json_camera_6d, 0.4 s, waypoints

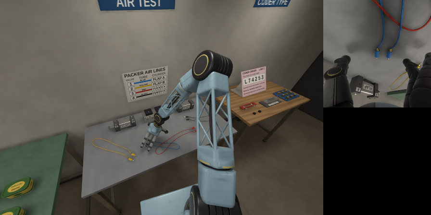R -89 239 1043, -33 64 69, -31 62 -72, 152, tips 0 -88 176, 30 125 157, 0 86 178, -30 125 157. Base. Camera 915, 0 -76 -65
{"arm": {"position": [-0.089, 0.239, 1.043], "rotation": [0.893, 0.450, 0.006, -0.308, 0.621, -0.721], "gripper": 0.152, "thumb": [0.000, -0.088, 0.176], "index": [0.030, 0.125, 0.157], "middle": [0.000, 0.086, 0.178], "ring": [-0.030, 0.125, 0.157]}, "base": [0.000, 0.000, 0.000]}

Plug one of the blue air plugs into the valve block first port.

{"arm": {"position": [-0.089, 0.239, 1.043], "rotation": [0.893, 0.450, 0.006, -0.308, 0.621, -0.721], "gripper": 0.122, "thumb": [0.000, -0.074, 0.176], "index": [0.030, 0.125, 0.157], "middle": [0.000, 0.070, 0.179], "ring": [-0.030, 0.124, 0.158]}, "base": [0.000, 0.000, 0.000]}
